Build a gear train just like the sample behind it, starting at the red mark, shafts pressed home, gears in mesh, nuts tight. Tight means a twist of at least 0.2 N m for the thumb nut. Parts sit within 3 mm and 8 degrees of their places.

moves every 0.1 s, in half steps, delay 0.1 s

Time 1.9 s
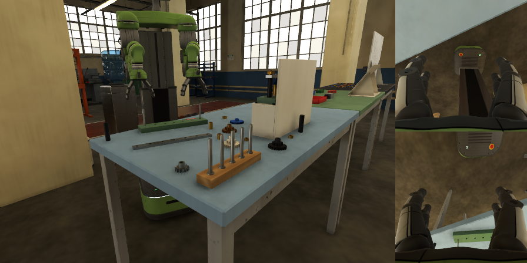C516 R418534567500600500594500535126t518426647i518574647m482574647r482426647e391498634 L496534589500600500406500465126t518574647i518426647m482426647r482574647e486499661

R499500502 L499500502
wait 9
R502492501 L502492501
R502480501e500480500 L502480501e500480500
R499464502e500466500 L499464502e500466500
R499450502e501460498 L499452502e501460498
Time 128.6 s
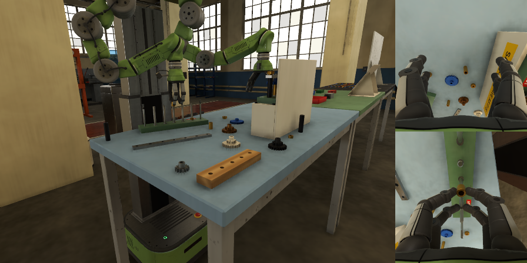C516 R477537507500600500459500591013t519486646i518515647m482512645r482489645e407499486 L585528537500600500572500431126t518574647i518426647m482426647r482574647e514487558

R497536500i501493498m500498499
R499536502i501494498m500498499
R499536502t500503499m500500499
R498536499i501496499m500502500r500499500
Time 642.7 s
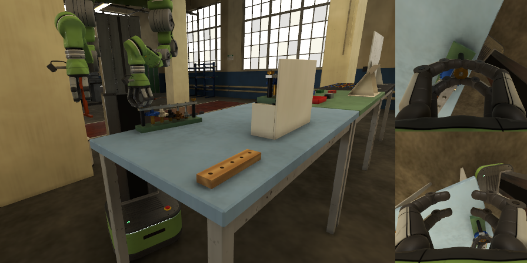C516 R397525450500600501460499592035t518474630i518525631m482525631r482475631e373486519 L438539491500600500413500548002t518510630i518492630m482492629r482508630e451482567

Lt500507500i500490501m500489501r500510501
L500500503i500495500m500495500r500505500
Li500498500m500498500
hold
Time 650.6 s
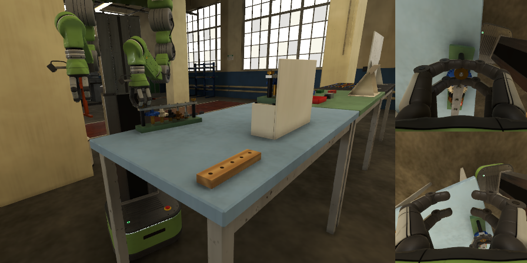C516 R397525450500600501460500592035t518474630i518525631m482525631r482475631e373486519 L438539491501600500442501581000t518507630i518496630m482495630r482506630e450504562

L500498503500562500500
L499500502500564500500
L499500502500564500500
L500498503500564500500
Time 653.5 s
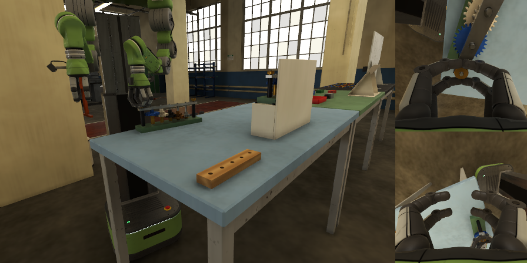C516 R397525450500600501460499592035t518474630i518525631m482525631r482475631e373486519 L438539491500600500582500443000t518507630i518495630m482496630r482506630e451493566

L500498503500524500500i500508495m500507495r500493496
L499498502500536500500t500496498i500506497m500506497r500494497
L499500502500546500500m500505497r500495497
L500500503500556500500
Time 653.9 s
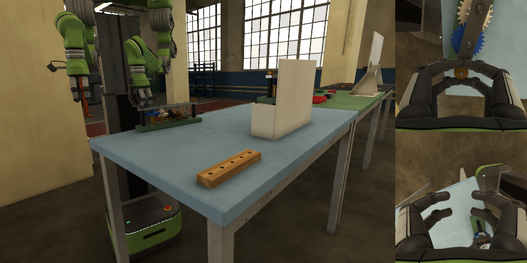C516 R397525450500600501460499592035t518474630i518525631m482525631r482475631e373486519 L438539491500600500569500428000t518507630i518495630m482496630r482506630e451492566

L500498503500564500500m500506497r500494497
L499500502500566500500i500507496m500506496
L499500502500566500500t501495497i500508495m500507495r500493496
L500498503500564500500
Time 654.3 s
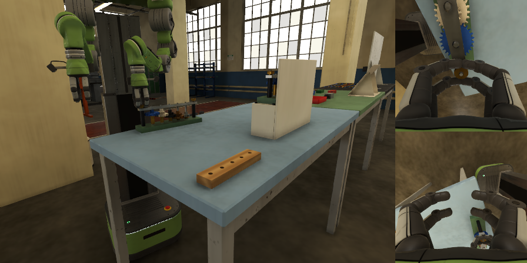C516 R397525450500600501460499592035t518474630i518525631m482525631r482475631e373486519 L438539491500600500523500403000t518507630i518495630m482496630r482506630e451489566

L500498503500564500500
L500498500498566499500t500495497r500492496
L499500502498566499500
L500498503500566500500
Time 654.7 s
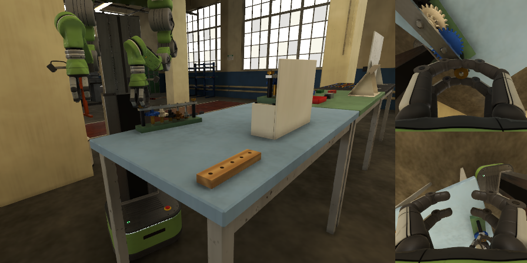C516 R397525450500600501460499592035t518474630i518525631m482525631r482475631e373486519 L438539491501600500474500403000t519506630i518495630m482496630r482505630e451487567

L500498503500566500500m500508495
L499500502500566500500
L499500502500564500500
L500498503500564500500
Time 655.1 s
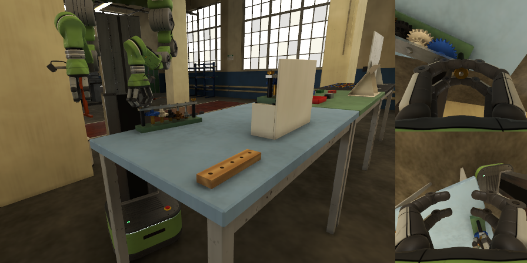C516 R397525450500600501460499592035t518474630i518525631m482525631r482475631e373486519 L438539491501600500436500423000t519506630i518495630m482496630r482505630e451485567

L500498503500566500500e500502500
L499500502500566500500
Re500498500 L499498502500566500500e500504500
L499498502500566500500i500509495
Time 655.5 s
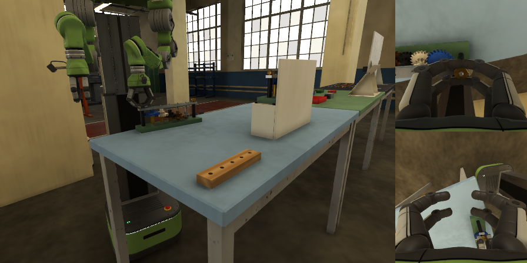C516 R397525450500600501460500592035t518474630i518525631m482525631r482475631e373486519 L438539491501600500405501468000t519506630i518495630m482496630r482505630e451485567

L499500502500566500500
L499500502500566500500
L499498502500564500500
L499498502500558500500
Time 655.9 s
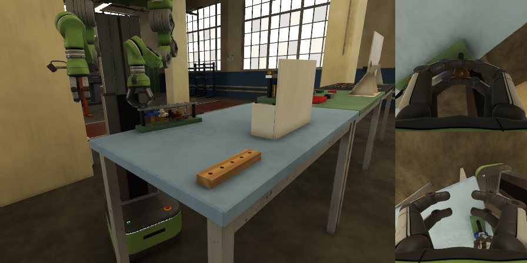C516 R397525450500600501460499592035t518474630i518525631m482525631r482475631e373486519 L438539491501600500401501516000t519506630i518495630m482496630r482505630e451484567

L499500502500552500500
L499500502500542500500i500507496m500507496r500494496
L499498502500532500500t500497498i500506497m500505497r500495497
Lt500496497i500507496m500506496r500494496
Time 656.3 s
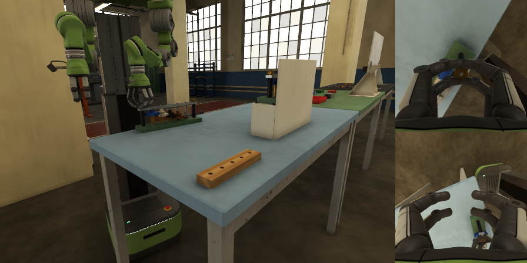C516 R397525450500600501460500592035t518474630i518525631m482525631r482475631e373486519 L438539491500600500412500547000t519506630i518495630m482496630r482505630e451482567

L499498502500504500500i500508496m500507496
Lt500496498i500507497m500505497r500495497
Li500507496m500506496r500494497
hold
Lt500499499i500503498m500502498r500498498
Lt500506500i500495499m500493499r500506500
Lt500510501i500489500m500488500r500511500
Lt500510501i500489500m500487500r500512501
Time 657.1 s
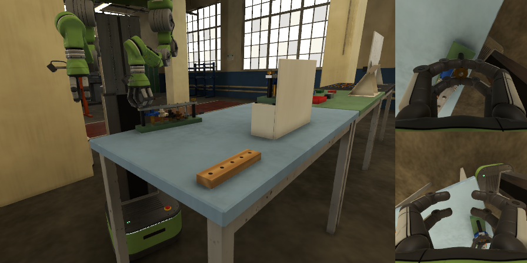C516 R397525450500600501460500592035t518474630i518525631m482525631r482475631e373486519 L438539491500600500413500549004t519511631i518491630m482491629r482509630e451482567

L500500503t500506500m500489501
Lm500495501r500504501
Lm500499500r500501500
Lm500501500
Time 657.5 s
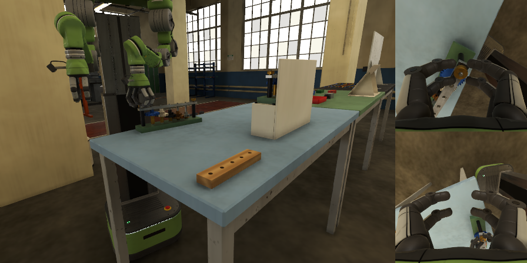C516 R397525450500600501460499592035t518474630i518525631m482525631r482475631e373486519 L438539491500600500413500549018t519517631i518483630m482482631r482517631e451482567

L500500503500490500500
Re500498500 L500500503500476500500e500516500
L499498502500462500500
L500498500500452500500
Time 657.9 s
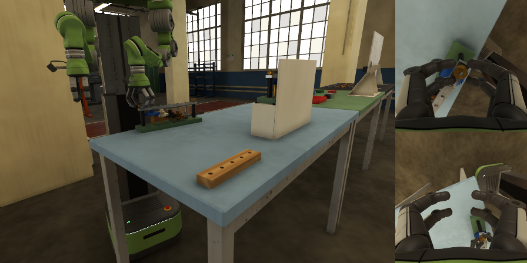C516 R397525450500600501460500592035t518474630i518525631m482525631r482475631e373486519 L438539491500600500406500534018t519517631i518483630m482483630r482517630e451484567

L502498501498442499500
L500500503498434499500
L500500503500432500500
L499498502499432502500
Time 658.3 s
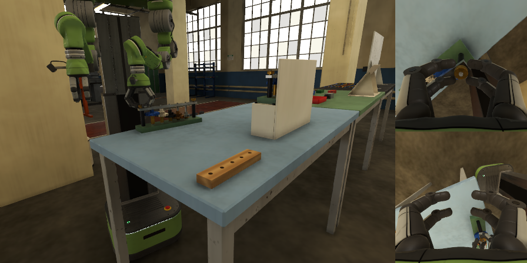C516 R397525450500600501460500592035t518474630i518525631m482525631r482475631e373486519 L438539491501600500401501487018t519517631i518483630m482483630r482517630e451487567

L500498503499432502500
L500500503500430500500
L500500503500430500500
L499498502500432500500
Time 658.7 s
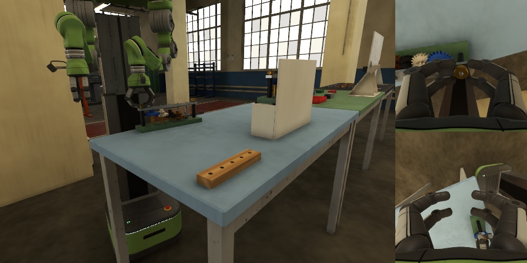C516 R397525450500600501460500592035t518474630i518525631m482525631r482475631e373486519 L438539491500600500420500440018t519517631i518483630m482483630r482517630e451490566

L500498503500432500500
L500500503500432500500
L500500503500430500500e500504497
L500498503500430500500
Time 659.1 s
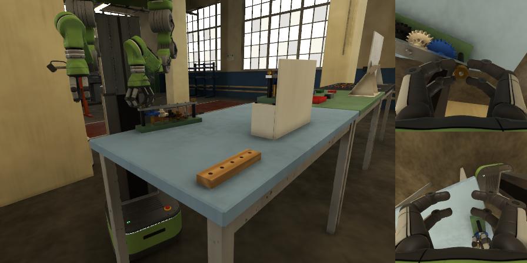C516 R397525450500600501460499592035t518474630i518525631m482525631r482475631e373486519 L438539491500600500454500411018t519517631i518483630m482483630r482517630e451491566

L500498503500430500500
L500500503500432500500
L499500502500432500500
L499500502500430500500
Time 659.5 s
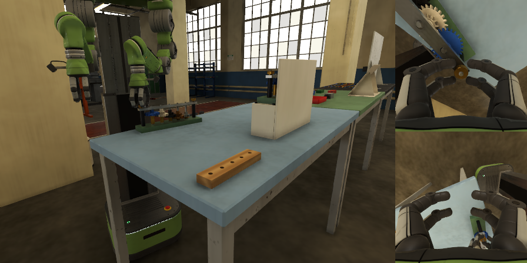C516 R397525450500600501460500592035t518474630i518525631m482525631r482475631e373486519 L438539491500600500505500400018t519517631i518483630m482483630r482517630e451494566

L500500503500430500500
L500498503500432500500
L500498503500432500500
L499498502500430500500
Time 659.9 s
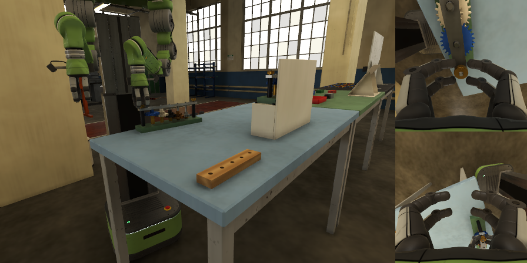C516 R397525450500600501460500592035t518474630i518525631m482525631r482475631e373486519 L438539491500600500554500416018t519517631i518483630m482483630r482517630e451496565

L499500502500430500500
L502500501500432500500
L502498501500432500500
L500498503500432500500
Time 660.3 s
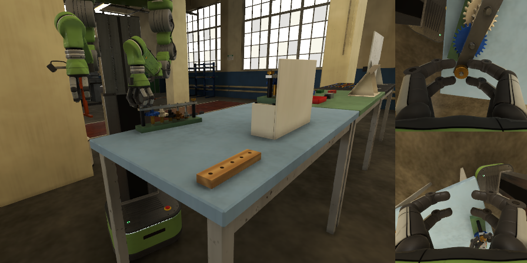C516 R397525450500600501460500592035t518474630i518525631m482525631r482475631e373486519 L439539491500600500589500454018t519517631i518483630m482483630r482517630e450499564

L499500502499432502500e500504500
L500500503500430500500
L500498503500430500500e500498500
L500498503500432500500
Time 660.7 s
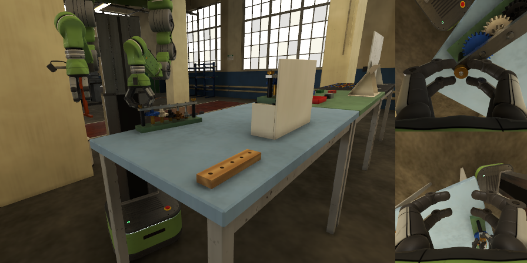C516 R397525450500600501460499592035t518474630i518525631m482525631r482475631e373485519 L438539491500600500600500504018t519517631i518483630m482483630r482517630e450499564

L500500503500432500500e500498503
L500500503500430500500
L500498503500430500500
L499498502500432500500
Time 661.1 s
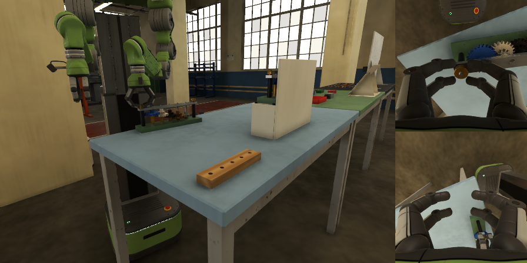C516 R397525450500600501460499592035t518474630i518525631m482525631r482475631e373485520 L438539492500600500584500554018t519517631i518483630m482483630r482517630e450500564

L499498502499432502500
L500500503499432502500
L500500503500432500500
L499498502500430500500
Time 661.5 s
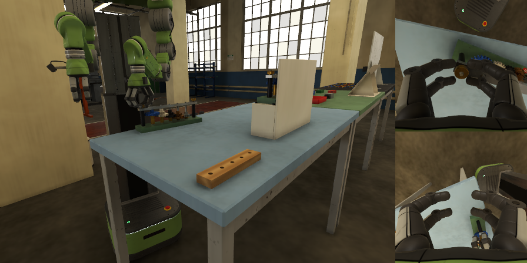C516 R397525450500600501460499592035t518474630i518525631m482525631r482475631e373485520 L438539491500600500542501591018t519517631i518483630m482483630r482517630e450503563

L500498503500430500500
L500500503500432500500
L500500503500432500500
L499498502500432500500
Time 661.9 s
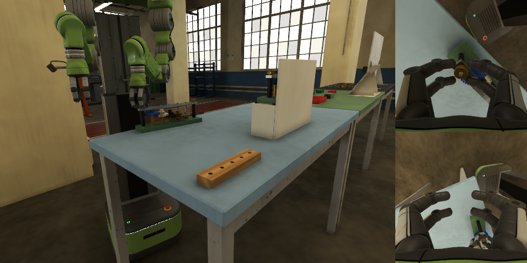C516 R397525450500600501460500592035t518474630i518525631m482525631r482475631e373485520 L438539491500600500490500600018t519517631i518483630m482483630r482517630e450505562

L500498503500432500500
L500500503500432500500
L500500503500438500500
L500498503500446500500
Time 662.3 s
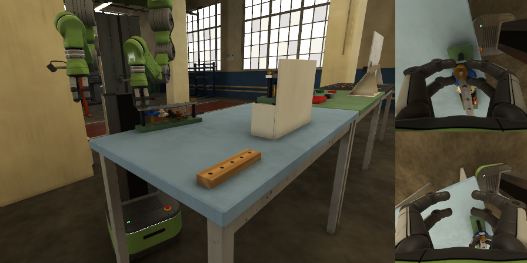C516 R397525450500600501460500592035t518474630i518525631m482525631r482475631e373485520 L438539491500600500449500586018t519517631i518483630m482483630r482517630e450504562

L500498503500458500500
L502498501498470499500
L500500500498484499500
L499500502
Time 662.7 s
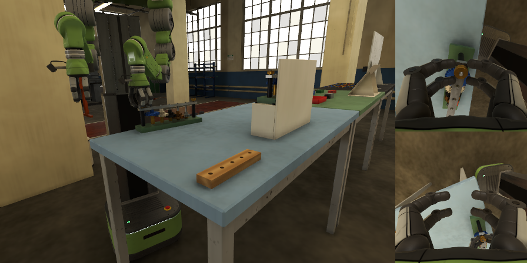C516 R397525450500600501460499592035t518474630i518525631m482525631r482475631e373485520 L438539491501600500427501568018t519517631i518483630m482483630r482517630e450505562

hold
hold
Lt500495500i500505500m500505500r500495500
hold
Lr500495500
